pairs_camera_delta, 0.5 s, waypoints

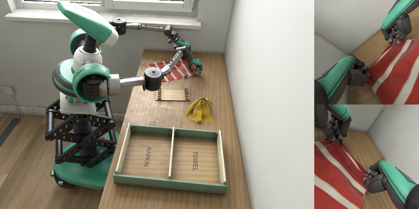R 237 -213 1704, 2 75 66, 88 -33 35, 0, tips 17 47 119, 19 62 125, 4 60 124, -12 56 122, -28 58 109. L 198 -336 1819, 12 76 64, -98 1 17, 0, tips 16 -50 120, 21 -58 126, 5 -46 121, -13 -49 121, -27 -51 110. Base. Camera 975, 0 -75 -66

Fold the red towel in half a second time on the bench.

R: position x=-5 y=+7 z=+1 rotation rx=-0.5 ry=-0.4 rz=+0.5 thumb thumb_x=+3 thumb_y=+25 thumb_z=-14 index index_x=+0 index_y=-23 index_z=-9 middle middle_x=+1 middle_y=-12 middle_z=-4 ring ring_x=+0 ring_y=-1 ring_z=+0 little little_x=+0 little_y=-1 little_z=+0 | L: position x=+1 y=+0 z=+1 thumb thumb_x=+5 thumb_y=-27 thumb_z=-18 index index_x=-2 index_y=+26 index_z=-12 middle middle_x=+0 middle_y=+2 middle_z=-1 ring ring_x=+0 ring_y=+0 ring_z=+0 | base forward=+0 left=+0 turn_left=+0.0
